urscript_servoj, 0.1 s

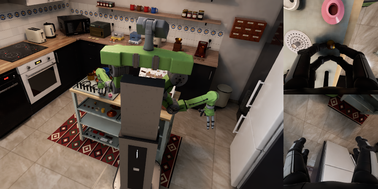R joints 73 -39 67 84 129 135 41, 163 -505 124, 3 -10 -99, 96 27 0, 126, tips 18 -74 147, 18 74 147, -18 74 147, -18 -74 147. L joints 38 8 39 44 143 113 100, 450 495 24, 0 0 -100, -99 10 0, 19, tips 18 18 146, 18 -17 145, -18 -6 141, -18 5 141. Torso joints 806. Base. Camera -989 -100 1109, 81 10 -58, 17 -98 6
servoj([1.2818, -0.6827, 1.1713, 1.4587, 2.2559, 2.3552, 0.7096]) # right
rq_move(0) # right
set_thumb([0.018, -0.074, 0.147]) # right
set_index([0.018, 0.074, 0.147]) # right
set_middle([-0.018, 0.074, 0.147]) # right
set_ring([-0.018, -0.074, 0.147]) # right
servoj([0.6554, 0.1482, 0.6823, 0.7713, 2.4895, 1.9637, 1.7402]) # left
rq_move(217) # left
set_thumb([0.018, 0.018, 0.146]) # left
set_index([0.018, -0.017, 0.145]) # left
set_middle([-0.018, -0.006, 0.141]) # left
set_ring([-0.018, 0.005, 0.141]) # left
set_torso([0.806])
set_base([0.000, 0.000, 0.0000])

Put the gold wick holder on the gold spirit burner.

servoj([0.6554, 0.1496, 0.6806, 0.7702, 2.4906, 1.9619, 1.7413]) # left
rq_move(248) # left
set_thumb([0.018, 0.003, 0.140]) # left
set_index([0.018, 0.005, 0.136]) # left
set_middle([-0.018, 0.003, 0.138]) # left
set_ring([-0.018, -0.004, 0.138]) # left
set_base([0.000, 0.000, -0.0002])
